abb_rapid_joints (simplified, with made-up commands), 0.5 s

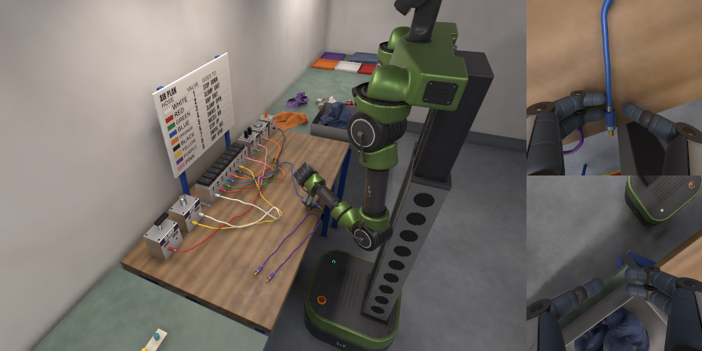R joints 68 6 114 -38 -100 -140, 154 -623 103, -14 10 -98, 57 82 0, 27, tips 0 -22 129, 12 21 131, -12 21 130. L joints -30 -17 119 43 -97 100, 274 13 0, -2 -4 -100, -46 -88 4, 22, tips 0 20 130, 12 -19 131, -12 -19 131. Torso joints 633. Base. Camera 56 1011 969, 34 -71 -62, -91 -41 -3
T_ROB_R: MoveAbsJ [68.3,6.1,113.7,-38.2,-99.6,-140.4], v10, fine, tool0;
T_ROB_R: g_MoveTo 26.5;
T_ROB_R: Set_thumb [0.0,-22.2,129.4];
T_ROB_R: Set_index [11.5,21.4,130.9];
T_ROB_R: Set_middle [-11.5,21.3,130.3];
T_ROB_L: MoveAbsJ [-30.5,-17.4,119.5,42.8,-96.8,100.0], v10, fine, tool0;
T_ROB_L: g_MoveTo 22.3;
T_ROB_L: Set_thumb [0.0,20.1,129.6];
T_ROB_L: Set_index [11.5,-19.3,130.7];
T_ROB_L: Set_middle [-11.5,-19.4,130.7];
Set_torso [633.0];
Set_base [0.0,0.0,0.0];

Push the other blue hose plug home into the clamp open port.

T_ROB_R: g_MoveTo 27.3;
T_ROB_R: Set_thumb [0.0,-22.4,129.1];
T_ROB_R: Set_index [11.5,21.3,131.0];
T_ROB_R: Set_middle [-11.5,21.6,130.4];
T_ROB_L: MoveAbsJ [-30.0,-21.4,121.8,42.0,-92.6,102.3], v40, fine, tool0;
T_ROB_L: g_MoveTo 22.6;
T_ROB_L: Set_thumb [0.0,20.0,129.9];
T_ROB_L: Set_index [11.5,-19.4,131.1];
T_ROB_L: Set_middle [-11.5,-19.7,130.2];
Set_base [0.0,0.1,0.0];
